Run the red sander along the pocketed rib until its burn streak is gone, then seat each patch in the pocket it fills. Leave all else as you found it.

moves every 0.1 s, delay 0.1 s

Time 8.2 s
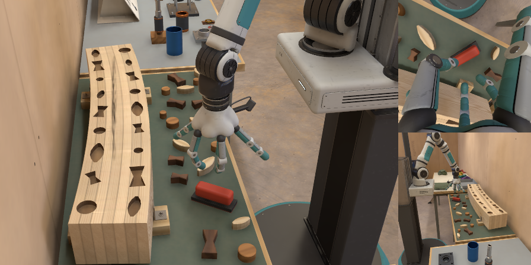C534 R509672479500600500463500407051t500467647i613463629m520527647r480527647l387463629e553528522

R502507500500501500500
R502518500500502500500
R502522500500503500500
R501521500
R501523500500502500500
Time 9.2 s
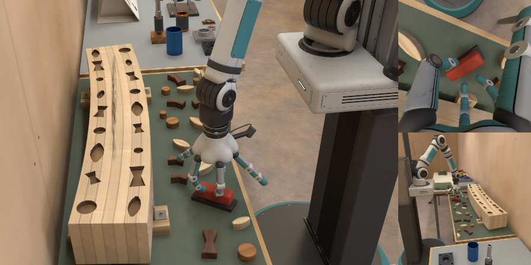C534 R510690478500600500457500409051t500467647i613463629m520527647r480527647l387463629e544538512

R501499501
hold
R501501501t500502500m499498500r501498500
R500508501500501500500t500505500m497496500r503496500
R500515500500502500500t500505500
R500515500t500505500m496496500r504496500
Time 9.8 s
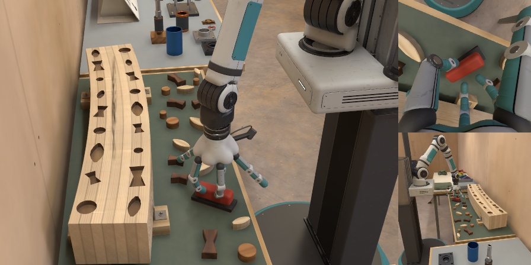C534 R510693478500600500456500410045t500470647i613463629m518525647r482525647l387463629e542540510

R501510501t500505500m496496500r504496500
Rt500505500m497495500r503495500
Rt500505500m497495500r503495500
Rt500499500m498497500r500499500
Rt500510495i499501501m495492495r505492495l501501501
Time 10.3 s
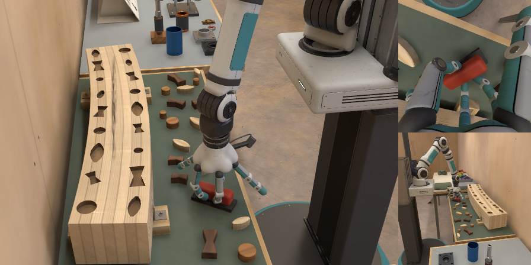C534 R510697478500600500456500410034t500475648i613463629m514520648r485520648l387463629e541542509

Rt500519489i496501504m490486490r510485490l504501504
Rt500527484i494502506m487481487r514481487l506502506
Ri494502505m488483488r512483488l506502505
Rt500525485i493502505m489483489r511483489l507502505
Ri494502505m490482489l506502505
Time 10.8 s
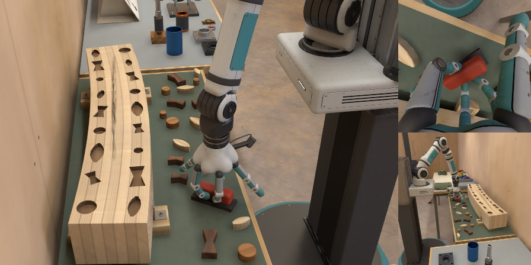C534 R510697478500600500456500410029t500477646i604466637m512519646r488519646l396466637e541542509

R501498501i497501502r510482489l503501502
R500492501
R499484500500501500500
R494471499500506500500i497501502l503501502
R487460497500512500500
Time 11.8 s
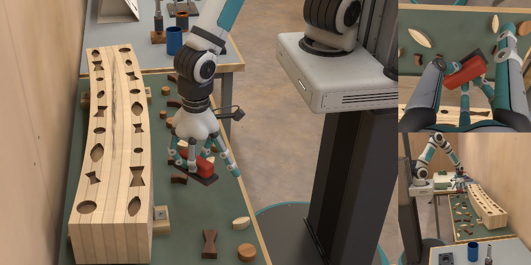C534 R494667474500600500426500433029t500477646i595469643m512518646r488519646l405469643e548531520

R460464488500520500500
R457471488500520500500
R454477487500520500500
R451485487500520501500
R449492487500519501500
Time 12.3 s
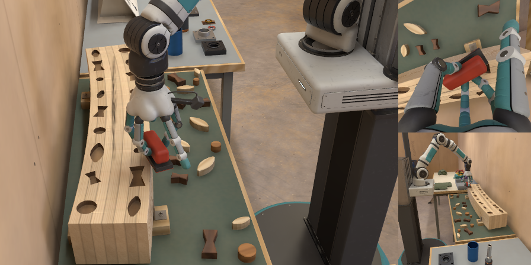C534 R470653466500600501406501465029t500477646i600467640m512518646r488519646l400467640e540537518

R453502488500517501500m492481489r508481490
R460510489499514501500
R475514493499508501500
R489513498
hold
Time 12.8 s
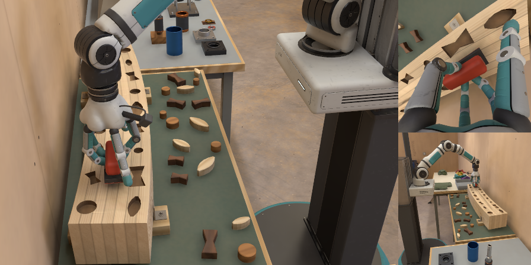C534 R452658461500600500401500485029t500477646i600467640m512518646r487519646l400467640e528550513

R501501501
hold
hold
R501499501
R501504501
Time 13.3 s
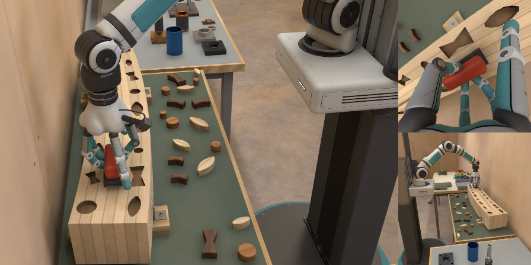C534 R452659461500600500401500485029t500477646i600467640m512518646r487519646l400467640e528550513

R501509500m493480489r507480489
R502509500
R502507502
R501506506
R500505512
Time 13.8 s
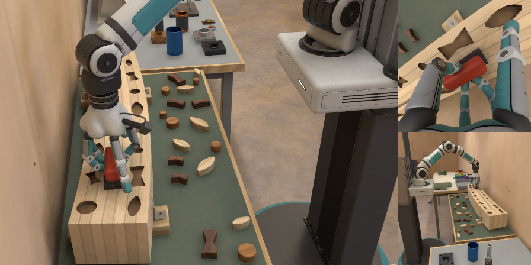C534 R452660461499600500401499485029t500477646i600467640m513518646r487519646l400467640e527551512

R498505522
R497505530
R497504538
R496504543
R496504545
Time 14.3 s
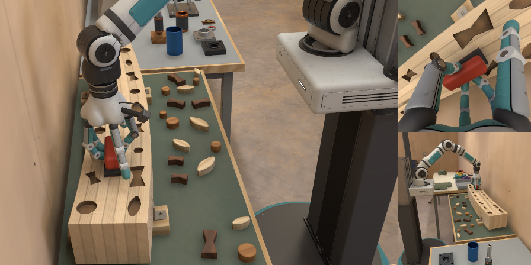C534 R449660476499600500401499485029t500477646i600467640m513518646r488519646l400467640e527547520

R496504545
R496504545
R495504544
R495504544
R496504544m494479489r506480489
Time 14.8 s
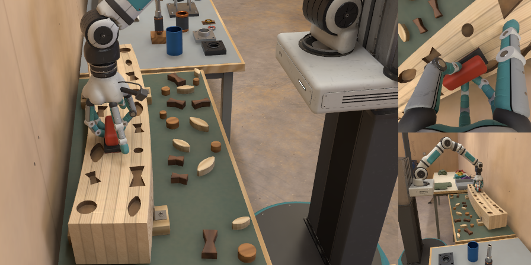C534 R446660498500600500401499485029t500477646i600467640m513518646r488519646l400467640e526543530

R496504544
R496504545
R495504545
R496504544
R496504544
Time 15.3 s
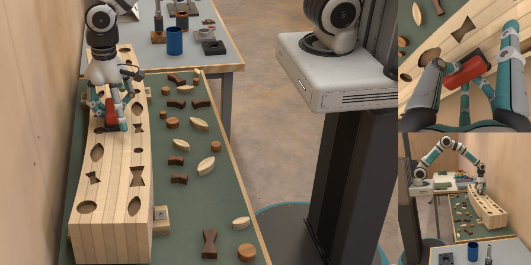C534 R443660520500600500401500485029t500477646i600467640m513518646r488518646l400467640e526541539

R496504544
R496504545r505480490
R496504545
R496504544
R496504544
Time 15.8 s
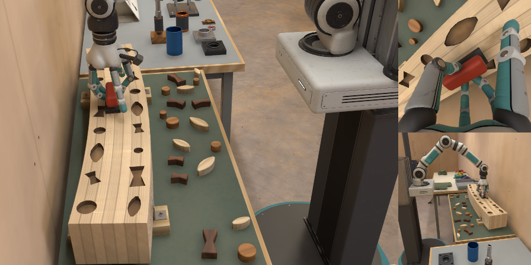C534 R439660543500600500401500485029t500477646i600467640m513518646r488518646l400467640e524541548

R496504544
R496504544
R495504545
R495504545
R496504544t500525485m494480489r504480490
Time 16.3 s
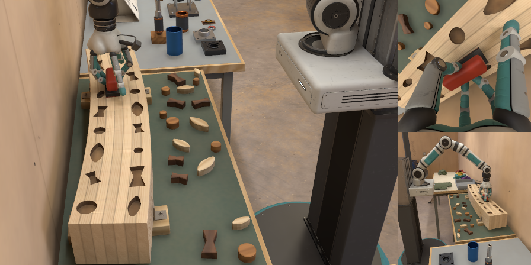C534 R436660565500600500401500485029t500477646i600467640m513518646r488518646l400467640e522543558

R496504543
R496504543
R496504544
R496504544500501500500
R495504544
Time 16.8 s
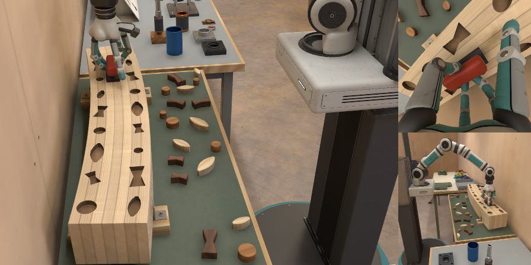C534 R433660587500600500401500485029t500477646i600467640m513518646r488518646l400467640e519548567

R495504543r503479490
R496504543
R496504543
R496504543
R496504544t500524485m488483488r512483488
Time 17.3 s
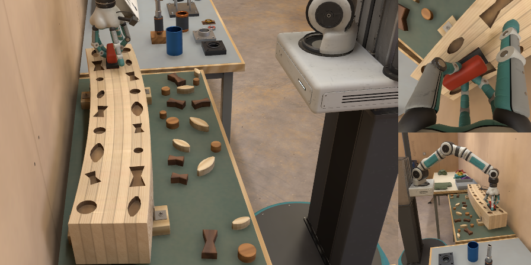C534 R430660609500600500401500486029t500477646i600467640m513518646r488518646l400467640e516555577

R496504543
R497504538
R497504532t500523486m489482488r510481488
R499504523
R500504516
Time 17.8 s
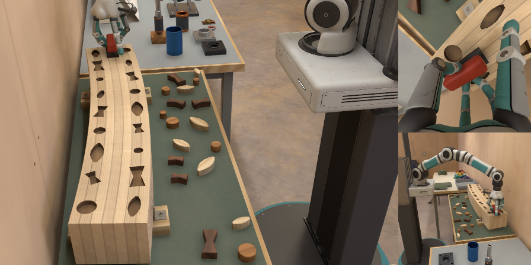C534 R427661627500600499401500486029t500478645i600467640m512519646r489520645l400467640e514564586

R501504508
Rt500523487r509480489
hold
hold
R501497500
R503495499m490481488r508480488
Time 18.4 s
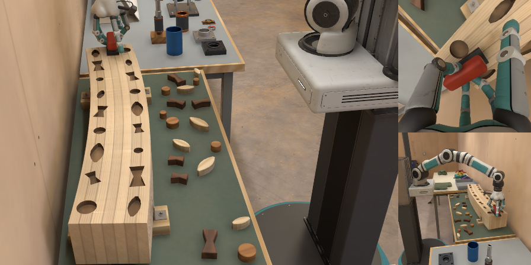C534 R427660629500600500401500486029t500477646i600467640m512519646r489519646l400467640e514565587

R508490493
R515484483
R522484471501497500500
R529490462500495500500
R533495457500493500500t500524486m491481489
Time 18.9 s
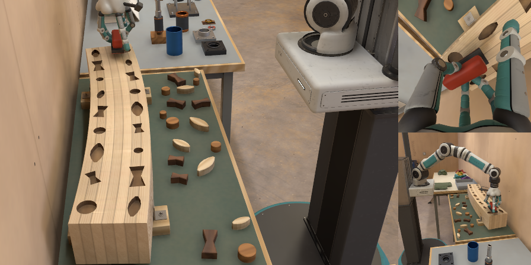C534 R435655618499600500402500482029t500477646i600467640m512518645r488519645l400467640e521551580

R534498457500491500500
R534500457500490499500
R533501457499490499500
R533502457499491499500
R533503457500491500500m492481489r508480489
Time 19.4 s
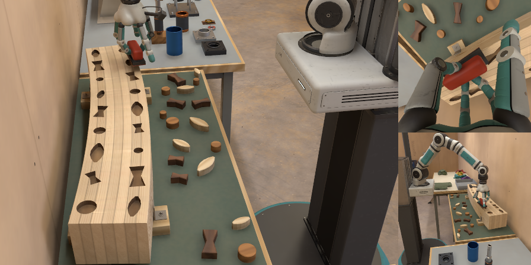C534 R453656595500600500406500465029t500477646i600467640m512518645r488519645l400467640e533535569

R533504457500491500500
R532505457500490499500
R531505457499490499500
R530506456499491500500
R529507456499491500500
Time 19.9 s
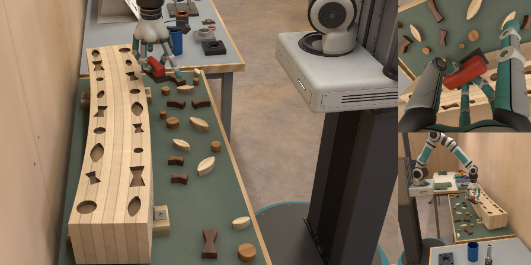C534 R470659571499600500414500449029t500477646i600467640m512518645r488519645l400467640e544527559

R528508455500490499500m493480489
R527508455500490499500
R526509455499491500500
R525510455499491500500
R524511454499490500500
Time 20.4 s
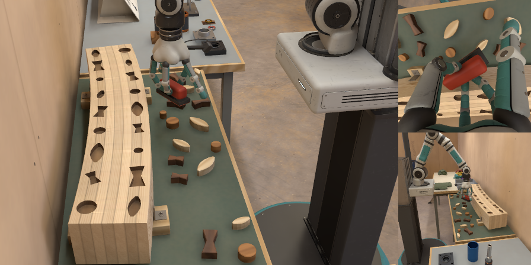C534 R484664547500600501424500435029t500476646i600467640m513518645r488518645l400467640e550524550

R523512453499490500500
R522512453499491500500
R520513454499491500500
R519514454499490500500
R518515453499490499500
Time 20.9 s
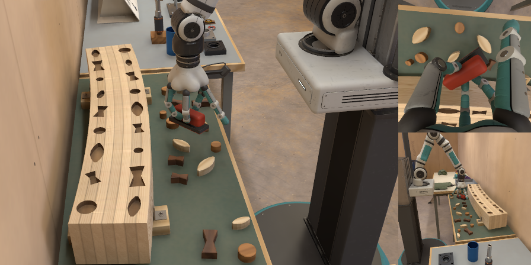C534 R495672521499600501437500422029t500476646i600467640m513518645r488518645l400467640e550525540

R517515452499490499500t500525485m493480490r507480489
R516517453499491500500
R516518454499491500500
R516520455499490500500
R516522455499491500500
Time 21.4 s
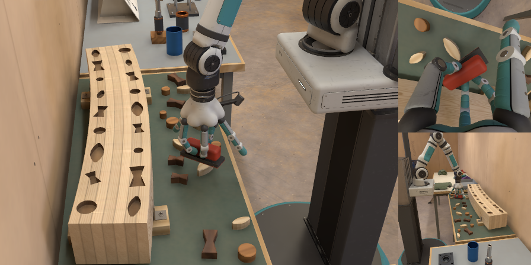C534 R504682496500600501452500412029t500476646i600467640m513518646r488518645l400467640e546531525

R515526458499493500500
R512528463499495500500
R508527475499497500500
R505523487
R502515496m494480489r506479489
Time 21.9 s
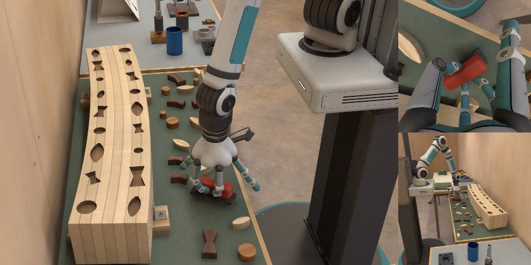C534 R510696479500600501459500409029t500476646i600467640m513518646r488518645l400467640e541541509

R500508500
hold
hold
R500499501
hold
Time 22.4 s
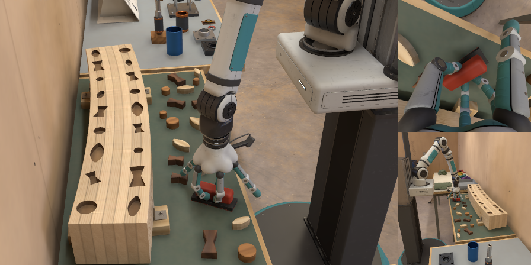C534 R510697479500600500459500409029t500476646i600467640m513518646r488518645l400467640e540542509

hold
hold
hold
R501499501
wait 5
Rm495480489r505479489
hold
Rt500522488m495483491r505483491
R501501501t500509496m498492497r502492497
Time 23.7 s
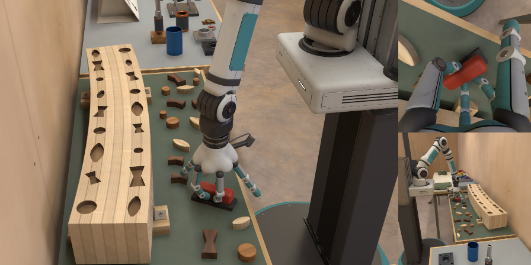C534 R510697479500600500459500409029t500476646i600467640m513518646r488518646l400467640e540542509

R501503501t500499500m500500501r500500501
R501504501m501500500r499500500
Rm501501500r499501500
Rt500500499
Rt500498500m502501500r498501500
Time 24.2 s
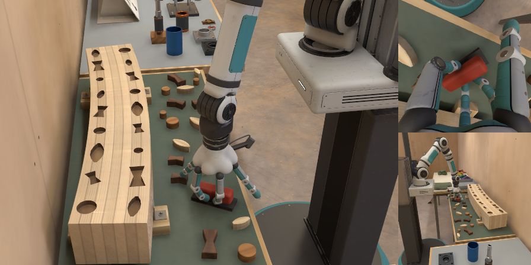C534 R510698479500600500459500409033t500474646i600467640m513519646r488520646l400467640e540543508

Rt500494500i503499498m505506500r495505500l497499498
Rt500491500i506498495m507509500r492508500l494498495
Rt500494500i508497493m505507500r494506500l492497493
Rt500498500i507498494m503503500l493498494
Ri507498494l493498494
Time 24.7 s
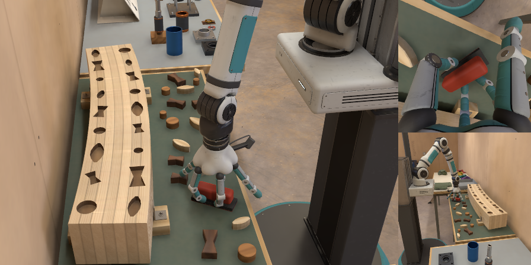C534 R510698479500600500459500409051t500466646i604466637m520527646r480527646l396466637e540543508

Ri505499496l495499496
Ri505499496l495499496
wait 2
R500498501i504499497l496499497
R500493501i504498497l496498497
R501486501
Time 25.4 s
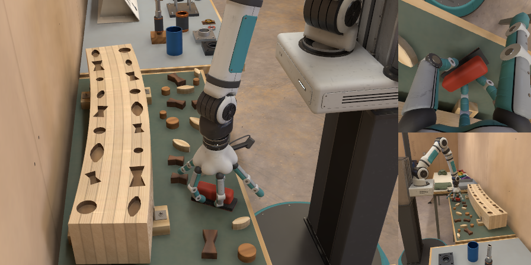C534 R509697479500600500459500409051t500467646i609465633m520527646r480527646l391465633e540542509

R501481501i504498496l496498496
R501478501
R500477501
R501476501
R501479501
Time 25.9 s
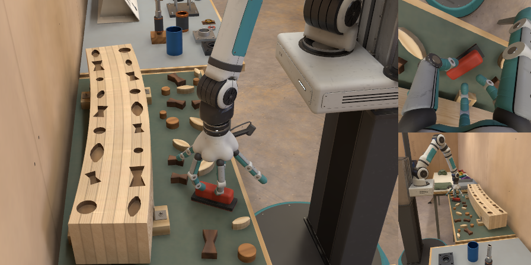C534 R510686479500600500459500409051t500467646i611463630m520527646r480527646l389464631e546535514

R501485501
R500501501
R500516501
R500520501
R501515501
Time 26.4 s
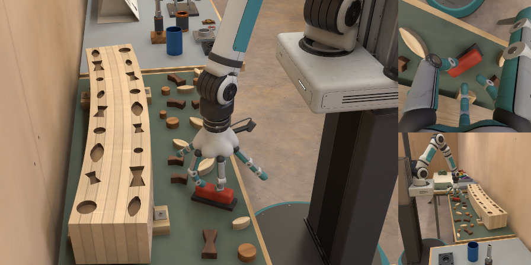C534 R509688479500600500459500409051t500467646i612463630m520527646r480527646l389463630e545536513

R501507501
hold
hold
R501507501500499500500m499500500
R501515501t500504500m497497500r502497500
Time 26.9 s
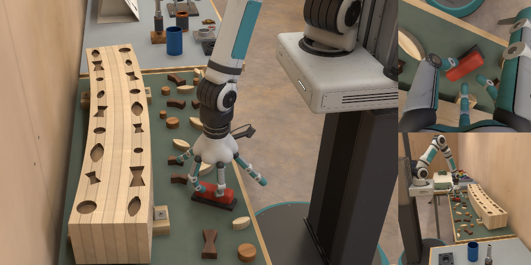C534 R510692479500600500460500408051t500467646i612463630m520527646r480527646l389463630e543538512

R501515500
R501509501t500504500m497496500
R501504501t500504500m497496500r502497500
Rt500504500m497496500r502497500
Rt500504500m497496500r502497500
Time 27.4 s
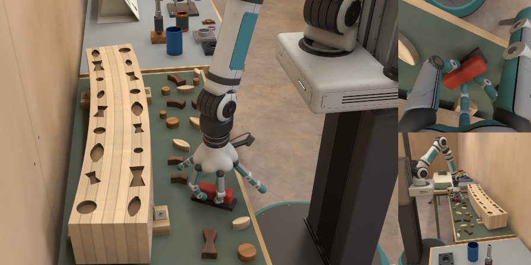C534 R510697479500600500460500408040t500473646i612463630m516522647r483523646l389463630e541542509

Rt500504500m497496500r502497500
Rt500504500m497496500r502497500
Rt500499500m500499500r502497501
Rr503497500
Rt500506497i501500499m497495497r502497498l499500499
Rt500517492i499501501m491488493r506491494l501501501
Rt500525487i496502504m487482489r510485490l504502504
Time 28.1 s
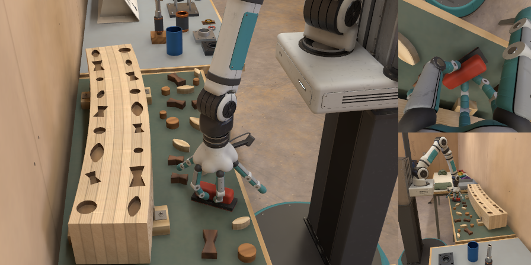C534 R510697479500600500460500408032t500476646i611464631m513519646r486519646l389464631e541542509

Rt500526485i493502506m487480487r511483489l506502505
R500497501i493502505l507502505
R500492501t500524486i494502505m490479488l506502505
R499484501500501500500i496501503l506502504
R494472499500506500500i494502504l506502504
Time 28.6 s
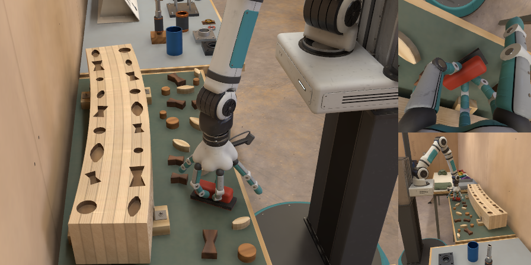C534 R509694479500600500460500408030t500477646i602467638m511519646r487519645l398467639e542540511

R487460496500512500500i497501502l504501503
R480454494500517500500l504501503
R475454492500520500500i498501501l503501502
R470456490500521500500r509483489l499500499
R466458489500521500500
